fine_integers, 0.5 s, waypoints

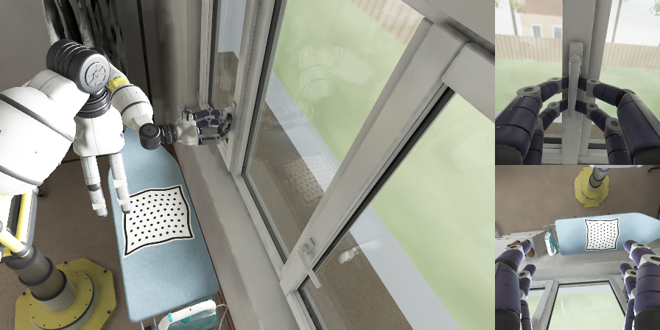R 516 -244 1537, 0 0 -100, 0 100 0, 202, tips 29 -117 235, 29 116 235, -29 116 235, -29 -116 235. L 975 132 1315, 100 7 0, 7 -100 5, 0, tips 29 6 228, 29 -16 233, -29 -26 236, -29 1 227. Camera 619 -851 2259, 30 59 -75, 94 -30 14
51641,-24439,153671,32,-31416,-18,20170,2944,-11659,23465,2948,11636,23472,-2948,11636,23472,-2948,-11636,23472,97469,13239,131468,-22045,-1353,-22195,0,2926,610,22753,2948,-1559,23302,-2948,-2610,23597,-2948,111,22658

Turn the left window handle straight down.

51673,-24357,153664,37,-31417,-2,20170,2944,-11659,23465,2948,11635,23473,-2948,11635,23473,-2948,-11635,23473,96905,13853,131509,-21927,-1065,-21882,8031,2923,5187,23317,2948,-5611,23315,-2948,-5418,23428,-2948,5753,23221
